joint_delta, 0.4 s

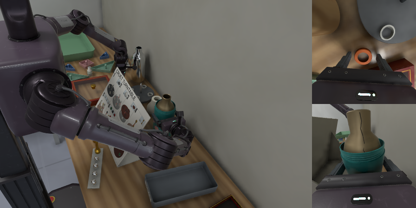R joints 62 29 -112 60 22 49 71, 562 8 923, 8 98 -17, 100 -8 0, 103. L joints 77 49 -122 56 -49 14 -105, 507 471 796, 0 0 -100, -50 -87 0, 76. Torso joints 812. Base. Camera 81 -700 1697, 40 66 -64, 89 -46 8

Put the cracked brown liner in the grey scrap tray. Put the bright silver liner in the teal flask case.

R504501496504496496499507 L592562509593420472504492 B500500500
